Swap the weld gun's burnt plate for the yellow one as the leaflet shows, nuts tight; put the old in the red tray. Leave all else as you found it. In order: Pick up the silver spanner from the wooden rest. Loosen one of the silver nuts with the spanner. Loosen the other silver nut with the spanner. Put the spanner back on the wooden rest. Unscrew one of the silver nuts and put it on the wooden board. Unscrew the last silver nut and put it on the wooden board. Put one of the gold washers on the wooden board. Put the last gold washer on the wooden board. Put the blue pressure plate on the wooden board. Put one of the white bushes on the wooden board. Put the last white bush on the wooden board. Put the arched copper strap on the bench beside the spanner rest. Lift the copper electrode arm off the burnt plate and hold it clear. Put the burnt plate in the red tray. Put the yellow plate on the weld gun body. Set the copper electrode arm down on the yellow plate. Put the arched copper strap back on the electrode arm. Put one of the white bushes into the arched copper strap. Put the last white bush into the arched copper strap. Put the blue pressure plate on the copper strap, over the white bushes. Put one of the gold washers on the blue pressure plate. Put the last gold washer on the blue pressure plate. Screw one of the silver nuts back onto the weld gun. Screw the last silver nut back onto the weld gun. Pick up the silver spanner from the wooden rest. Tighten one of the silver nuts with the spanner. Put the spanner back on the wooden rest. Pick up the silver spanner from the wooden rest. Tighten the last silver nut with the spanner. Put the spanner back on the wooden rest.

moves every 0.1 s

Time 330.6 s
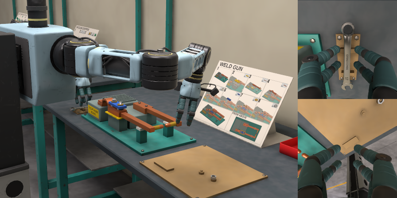C516 R531614576482598502496502400025t519479631i519521631m481520631r481479631e504558507 L421646737500600500447500585027t519522631i519478631m481478631r481522631e358558707

R542505432499472499500
R540514434499473499500
R534531445499477499500
R523550461499484499500
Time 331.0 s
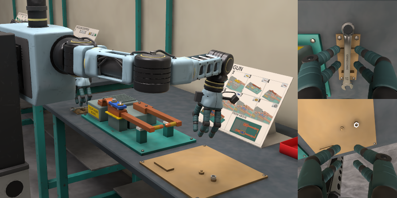C516 R544618555482598497526502404025t519479631i519521631m481520631r481479631e500558502 L421646737500600500447500585027t519522631i519478631m481478631r481522631e358558707

R513562477499491499500
R505564489499495499500
R501556495499498499500
R499544498
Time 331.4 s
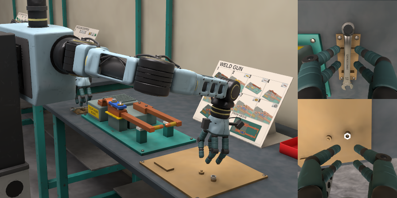C516 R547638549482598494534501406025t519479631i519521631m481520631r481479631e501561504 L421646737500600500447500585027t519522631i519478631m481478631r481522631e358558707

R498530499e507503507
R499516499
R499506499
hold
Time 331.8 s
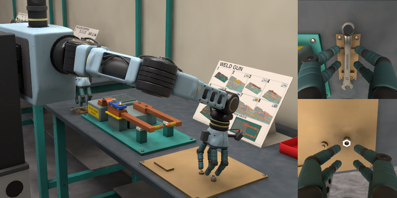C516 R547645549483598494534500406025t519479631i519521631m481520631r481479631e503562506 L421646737500600500447500585027t519522631i519478631m481478631r481522631e358558707

hold
R499500500
hold
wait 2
R499500501
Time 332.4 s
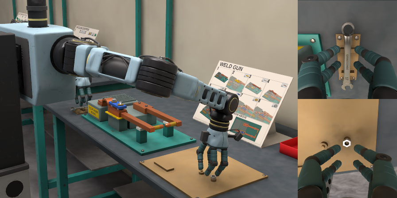C516 R547645549483598494534500406025t519479631i519521631m481520631r481479631e503562505 L421646737500600500447500585027t519522631i519478631m481478631r481522631e358558707

hold
hold
hold
R499506499500498500500
R498512499500497500500
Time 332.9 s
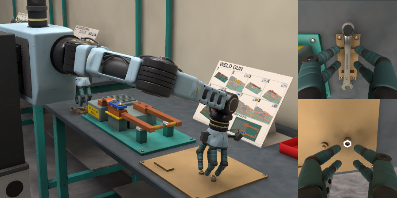C516 R547646549483598494535500406025t519479631i519521631m481520631r481479631e503562506 L421646737500600500447500585027t519522631i519478631m481478631r481522631e358558707

R498515499500497500500
R499514499500498500500t500505500i500494500m500495500r500504500
R499509499
R499504499500499499500t500505500r500504500
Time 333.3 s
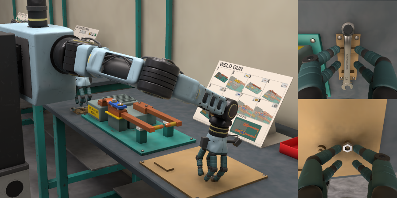C516 R547651549483598494537500407018t519483631i519517631m481517631r481482631e504563507 L421646737500600500447500585027t519522631i519478631m481478631r481522631e358558707

Rt500505500i500494500m500495500r500504500
Rt500505500i500497500m500495500r500504500
Rt500500499i500499499r500504500
Rm500495500r500504500
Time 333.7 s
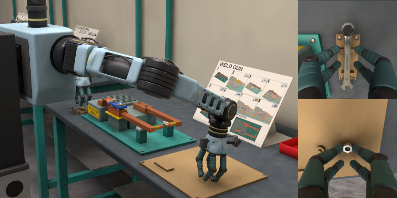C516 R547651549484598493538500407014t519485632i519516632m481512631r481486631e504563507 L421646737500600500447500585027t519522631i519478631m481478631r481522631e358558707

Rt500499499i500499499m500495500r500504500
Rm500495500r500504500
Rm500495500r500504500
Rm500496500r500504500
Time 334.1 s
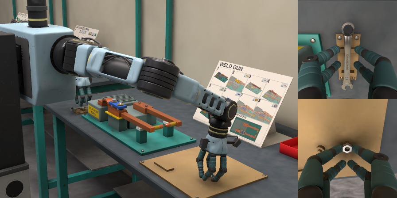C516 R547651549484598493538500407016t519484631i519516631m481507631r481490631e504563507 L421646737500600500447500585027t519522631i519478631m481478631r481522631e358558707

Rr500504500
Rm500499500r500501500
Rt500503499i500493498m500494497r500505498
Rt500507498i500489496m500489495r500510495
Rt500508497i500486495m500487493r500512494
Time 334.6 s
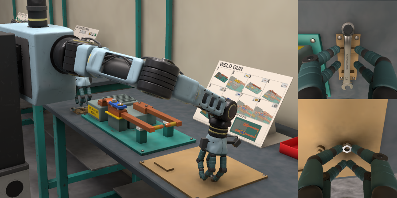C516 R547651549484598493538500407013t519485631i519514631m481505631r481492631e504563507 L421646737500600500447500585027t519522631i519478631m481478631r481522631e358558707

Rt500508497i500488495
R499497500t500508497i500487495m500488494r500512494
R499495500
R499490500
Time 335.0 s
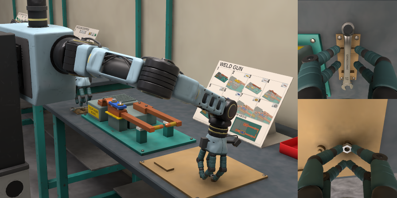C516 R547651549484598493538500407012t519485630i519514631m481504630r481493630e504563507 L421646737500600500447500585027t519522631i519478631m481478631r481522631e358558707

R499484500
R500469500
R499453501500499500500
R495437505500497500500
